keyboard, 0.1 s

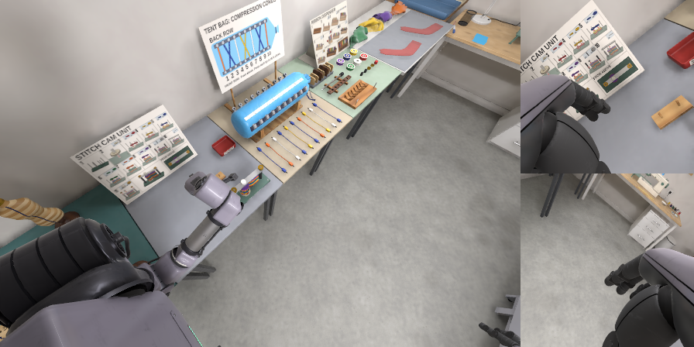R 509 587 -157, 0 100 0, 71 0 71, 96, tips 15 -12 123, 26 105 124, 5 106 125, -16 106 122, -40 102 103. L -196 667 283, -2 100 -1, 71 1 -70, 96, tips 15 12 123, 26 -104 125, 5 -106 126, -11 -40 66, -27 -38 59. Base. Head 45 62. Camera 916, 0 88 47, 100 0 0

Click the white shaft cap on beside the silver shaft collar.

L> a13 r1 s5
